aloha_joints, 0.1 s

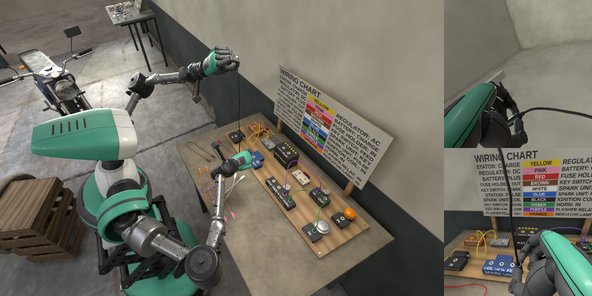R joints 105 63 -93 123 48 -43 102, 554 -79 198, 24 63 -74, 97 -17 18, 1, tips 18 35 106, 18 57 108, 6 44 65, -10 41 58, -21 39 53. L joints 133 35 -90 92 -18 -14 86, 586 -46 623, 91 -42 0, 27 59 -76, 0, tips 18 -36 105, 19 -57 107, 6 -45 63, -10 -43 56, -22 -42 51. Torso joints 205. Base. Camera 223 -692 984, 26 65 -72, 89 -45 -8
[2.323, 0.617, -1.564, 1.608, -0.310, -0.237, 1.499, 0.00, 0.018, -0.036, 0.105, 0.019, -0.057, 0.107, 0.006, -0.045, 0.063, -0.010, -0.043, 0.056, -0.022, -0.042, 0.051, 1.829, 1.094, -1.620, 2.155, 0.834, -0.750, 1.781, 0.01, 0.018, 0.035, 0.106, 0.018, 0.057, 0.108, 0.006, 0.044, 0.065, -0.010, 0.041, 0.058, -0.021, 0.039, 0.053, 0.205, 0.000, 0.000, 0.000]

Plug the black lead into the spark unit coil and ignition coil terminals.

[2.305, 0.624, -1.553, 1.620, -0.303, -0.248, 1.510, 0.00, 0.020, -0.051, 0.097, 0.023, -0.041, 0.095, 0.006, -0.044, 0.062, -0.010, -0.043, 0.056, -0.021, -0.042, 0.051, 1.831, 1.093, -1.614, 2.162, 0.804, -0.766, 1.792, 0.00, 0.020, 0.052, 0.096, 0.022, 0.041, 0.096, 0.006, 0.045, 0.063, -0.010, 0.041, 0.057, -0.021, 0.040, 0.052, 0.205, 0.000, 0.000, 0.000]
